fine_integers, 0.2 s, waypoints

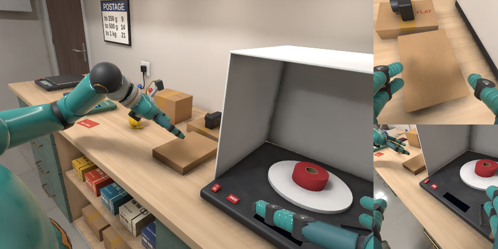R 391 -294 207, 57 70 -43, 75 -66 -9, 126, tips 0 -75 146, 12 74 147, -12 74 147. L 539 127 123, 70 -21 -68, -29 -96 1, 85, tips 0 52 146, 12 -51 147, -12 -51 147. Camera 122 -305 411, 68 60 -42, 68 -73 5
39120,-29361,20659,-21170,-8821,-12761,12610,0,-7487,14559,1151,7362,14675,-1152,7362,14675,53935,12700,12326,27462,-3972,11908,8525,0,5180,14551,1152,-5050,14672,-1151,-5059,14663

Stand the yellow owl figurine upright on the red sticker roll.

39116,-29361,20664,-21177,-8824,-12758,12610,0,-7487,14560,1152,7360,14675,-1151,7360,14675,54624,18074,12341,27514,-3498,12255,8572,0,5144,14544,1152,-5070,14667,-1151,-5095,14661
